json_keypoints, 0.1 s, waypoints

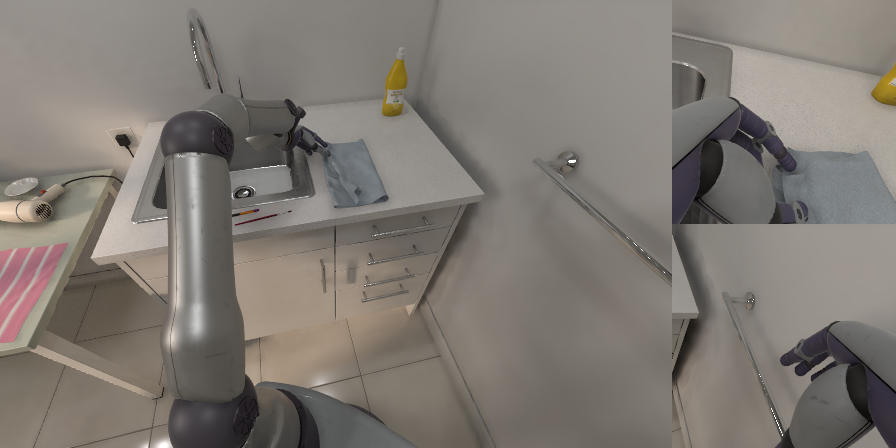R 395 -242 1225, 0 0 -100, 98 -20 0, 106, tips 16 -12 136, 28 115 137, 6 116 138, -18 116 134. L 699 412 936, 46 -61 -64, -71 -69 14, 10, tips 17 -28 137, 24 -74 138, 6 -37 98, -11 -30 88. Head 27 49. Camera 40 35 1442, 59 30 -75, 45 -89 0
{"right": {"points": [395.4, -242.5, 1345.0, 333.9, -229.8, 1225.0, 456.9, -255.1, 1225.0], "thumb": [16.4, -12.1, 135.7], "index": [28.4, 114.7, 137.3], "middle": [5.5, 115.6, 137.8], "ring": [-17.6, 115.8, 133.9]}, "left": {"points": [643.8, 485.2, 1012.9, 688.7, 401.6, 938.0, 710.1, 422.4, 933.7], "thumb": [16.7, -28.4, 136.7], "index": [24.5, -73.7, 138.2], "middle": [5.5, -36.5, 98.4], "ring": [-10.8, -30.2, 88.2]}, "head": [0.469, 0.848]}

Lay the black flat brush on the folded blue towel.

{"left": {"points": [643.7, 485.3, 1012.9, 688.8, 401.7, 938.0, 710.0, 422.3, 933.7], "thumb": [16.6, -27.9, 136.8], "index": [24.6, -74.3, 138.2], "middle": [5.5, -36.7, 98.5], "ring": [-10.9, -30.3, 88.4]}, "head": [0.467, 0.849]}
